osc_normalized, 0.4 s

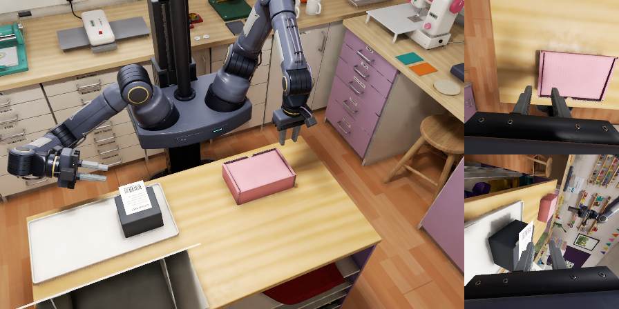R 356 -384 143, 31 91 -29, -25 37 90, 26. L 463 188 172, 0 1 -100, -2 -100 -1, 34. Base. Camera 1211 -355 1051, -62 29 -73, 40 92 2

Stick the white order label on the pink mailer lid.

[0.053, 0.131, -0.311, 0.505, 0.481, -0.131, 0.52, 0.000, 0.000, 0.000, 0.000, 0.000, 0.000, 0.38, 0.000, 0.000, 0.000]
